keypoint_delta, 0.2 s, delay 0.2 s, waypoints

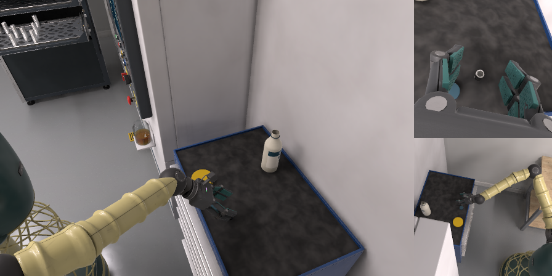R 53 846 572, 74 66 8, 11 0 -99, 72. Camera 1888, -1 68 73, 100 2 0

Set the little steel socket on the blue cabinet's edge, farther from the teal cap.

R510520500
